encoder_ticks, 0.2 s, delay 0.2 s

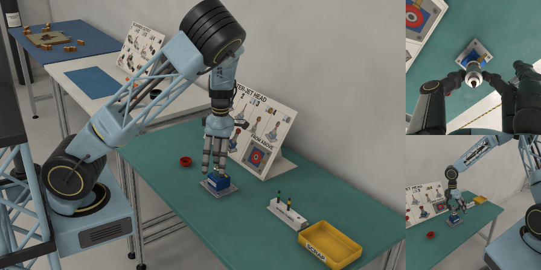R joints 32 43 63 121 -52 50 -166, 585 154 944, 0 0 -100, -67 -75 0, 30, tips 0 -27 176, 30 95 177, 0 26 178, -30 97 176. Torso joints 505. Camera -50 -953 1734, 40 78 -48, 89 -46 0
2416,2537,2762,3421,1452,2618,159,30,0,-27,176,30,95,177,0,26,178,-30,97,176,505

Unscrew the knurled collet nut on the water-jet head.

2417,2541,2764,3419,1448,2622,141,24,0,-28,176,30,94,177,0,26,179,-30,97,176,505
